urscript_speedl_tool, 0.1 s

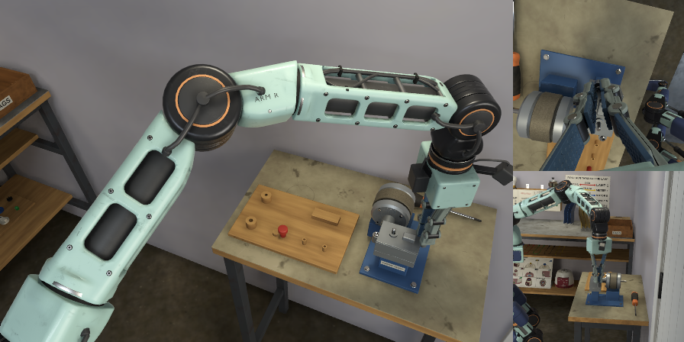R 257 657 471, 1 100 0, 2 0 -100, 8. Base. Camera 773, -5 71 70, 100 8 0

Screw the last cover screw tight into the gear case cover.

speedl(in_tool([0.000, 0.000, 0.000, 0.01, -0.01, 2.29]), a=5)
rq_move(255)
set_base([0.000, 0.000, 0.00])
